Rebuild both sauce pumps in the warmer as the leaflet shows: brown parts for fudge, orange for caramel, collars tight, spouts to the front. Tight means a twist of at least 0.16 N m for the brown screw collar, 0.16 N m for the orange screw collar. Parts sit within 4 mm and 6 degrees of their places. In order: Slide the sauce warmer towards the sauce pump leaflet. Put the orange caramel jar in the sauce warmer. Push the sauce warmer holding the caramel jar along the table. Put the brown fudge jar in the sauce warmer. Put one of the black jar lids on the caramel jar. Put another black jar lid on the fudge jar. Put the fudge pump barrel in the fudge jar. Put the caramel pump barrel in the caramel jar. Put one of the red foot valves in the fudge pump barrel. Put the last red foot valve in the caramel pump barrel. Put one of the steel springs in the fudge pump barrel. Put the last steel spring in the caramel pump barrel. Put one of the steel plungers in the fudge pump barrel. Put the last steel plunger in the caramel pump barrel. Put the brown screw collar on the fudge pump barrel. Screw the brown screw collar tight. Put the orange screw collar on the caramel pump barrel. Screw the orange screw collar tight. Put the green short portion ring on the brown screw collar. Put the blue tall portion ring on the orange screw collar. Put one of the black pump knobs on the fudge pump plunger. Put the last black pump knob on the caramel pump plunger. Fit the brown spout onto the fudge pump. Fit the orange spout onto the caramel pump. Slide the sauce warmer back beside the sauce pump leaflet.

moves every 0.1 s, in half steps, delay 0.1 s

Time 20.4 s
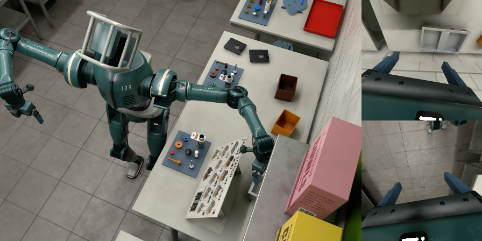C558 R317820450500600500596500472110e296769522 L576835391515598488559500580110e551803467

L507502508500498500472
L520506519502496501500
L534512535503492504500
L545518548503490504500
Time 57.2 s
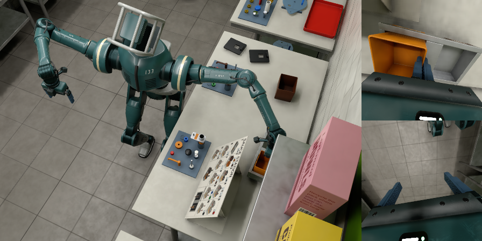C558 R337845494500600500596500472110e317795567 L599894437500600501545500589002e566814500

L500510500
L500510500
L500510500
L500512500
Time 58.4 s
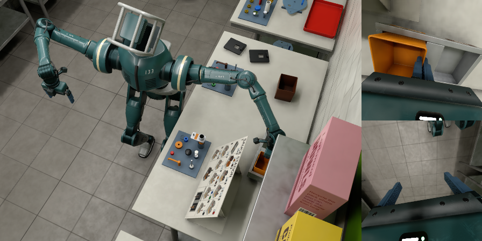C558 R337845494500600500596500472110e317795567 L599896437499600500545500589002e566815500

hold
hold
hold
hold
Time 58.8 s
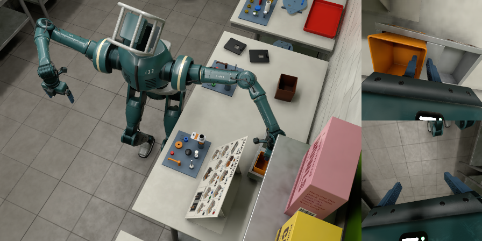C558 R337845494500600500596500472110e317795567 L599896437499600500545500589029e566815500

hold
L502500501500500500540
L507500504500500500540
L514500507500500500540
L523500512500500500538
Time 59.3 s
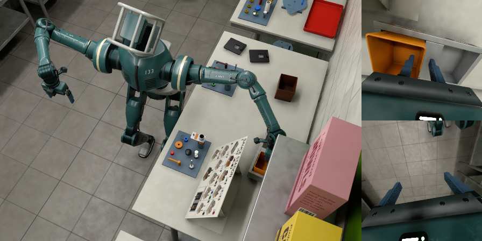C558 R337845494500600500596500472110e317795567 L601896438499600500545500589047e566815500

L527500514
L521502511
L514506507
L507514504
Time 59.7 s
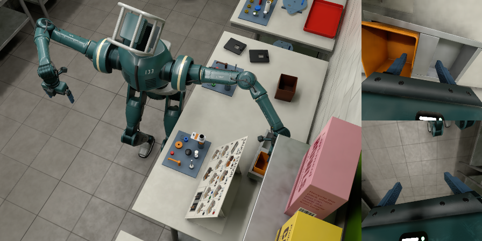C558 R337845494500600500596500472110e317795567 L605896440499600500545500589076e567817500

L502520501501498498500
L499522502
L497520501
hold
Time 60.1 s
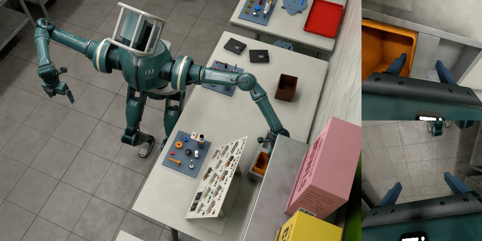C558 R337845494500600500596499472110e317795567 L605901441500600501544499590076e567819499

hold
hold
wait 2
L500504500
L500510500
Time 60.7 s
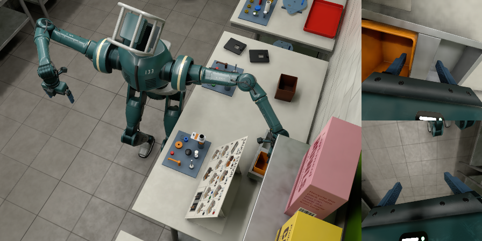C558 R337845494500600500596500472110e317795567 L605901441500600501544499590076e567819499

L502514501
L502512501
L500510500499502502500
L500512500
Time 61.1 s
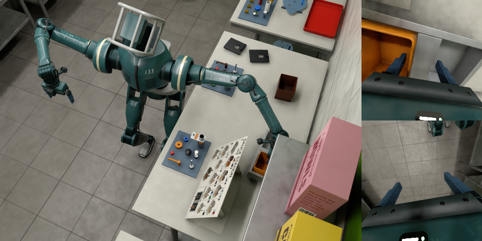C558 R337845494500600500596500472110e317795567 L606903441500600501544499590076e567820499

L500512500
L500512500
L500510500
L500510500
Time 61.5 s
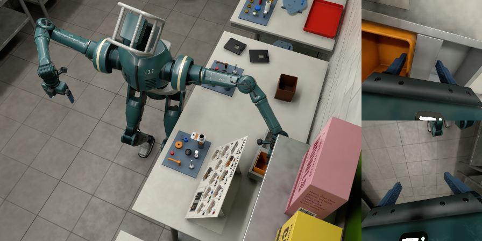C558 R337845494500600500596500472110e317795567 L605906441499600500545500589076e567823499

L502510501
hold
hold
hold
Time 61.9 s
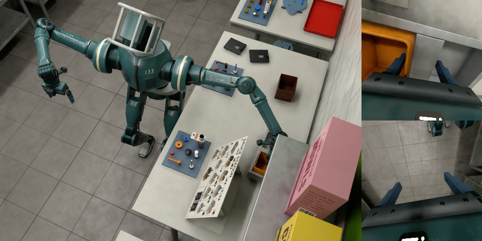C558 R337845494500600500596500472110e317795567 L606908441499600500545500589076e567823498

L498500499498500499460
L500500500498500499460
L500500500500500500460
L500500500500500500460
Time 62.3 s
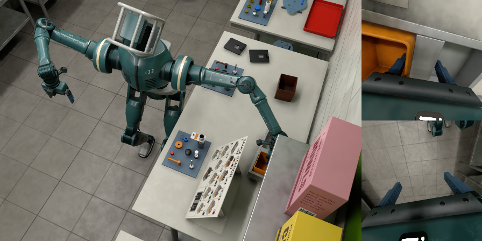C558 R337845494500600500596500472110e317795567 L605908441500600500545500589065e567823499

L500500500500500500460
L500500500500500500460
L500500500499500502460
L500500500499500502460
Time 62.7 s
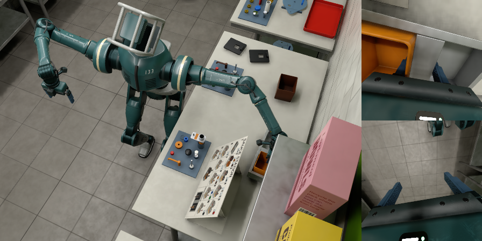C558 R337845494500600500596500472110e317795567 L606908441500600500545500589050e567823499

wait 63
L504500506
L506500514
L511500530
L517500547
L524498564
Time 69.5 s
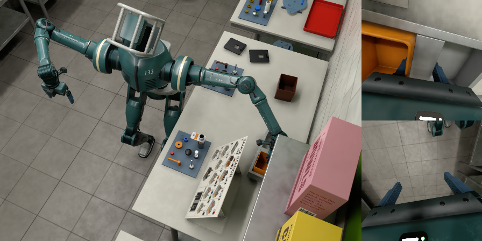C558 R337845494500600500596500471110e317795567 L606908441500600500545501589050e567820499

L527498574502498501500
L533498582
L535498585
L534498587
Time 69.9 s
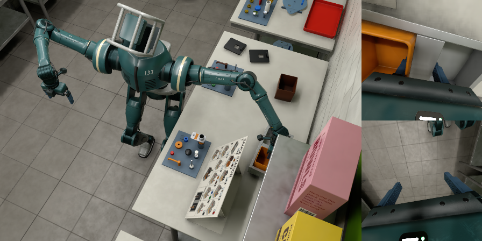C558 R336846494501600500596499472110e317795567 L608908448499600499545502589050e567816501

L529496580
L530496582
L528496582
L522494585
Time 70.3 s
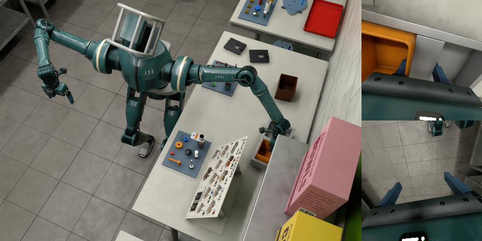C558 R337846494500600500596500472110e317795567 L611908460499600499545501589050e567810506

L510494581501496503500
L498494575
L487494579
L475494575
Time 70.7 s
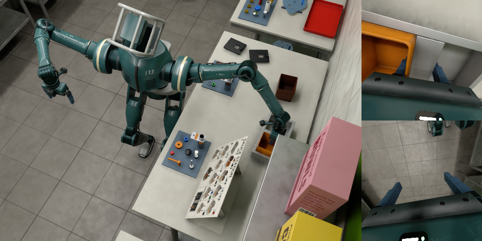C558 R337845494500600500596500472110e317795567 L612908471500600499545501589050e566805510

L466492572501494503500e492464543
L455492567e493468550
L449492561e492470547
L442492556502496505500
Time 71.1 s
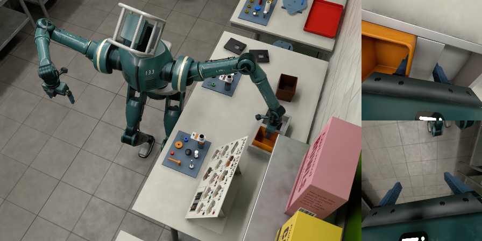C558 R338845494500600500596500472110e317795566 L607908480501600499543500590050e564799517

L441492551502496505500
L439492545
L437492540
L434492538
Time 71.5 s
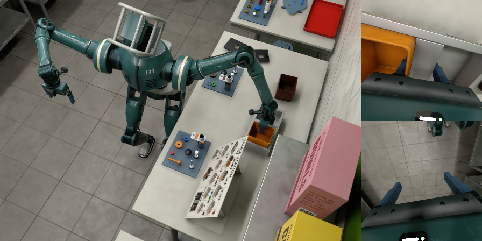C558 R338845494500600500596500472110e317795567 L599908487502600499543500590050e561793520

L430492536503494508500
L426492534
L426492530
L425492529
